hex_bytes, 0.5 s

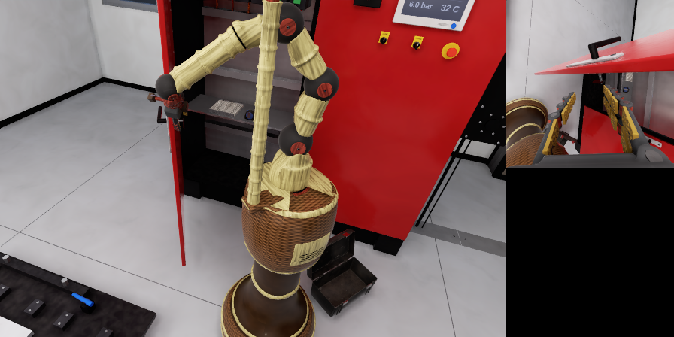R -256 594 1149, -4 75 66, 11 -65 75, 60. Camera 1817, 4 58 81, 100 -7 0

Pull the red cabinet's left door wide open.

902B689A880AB926B78AE
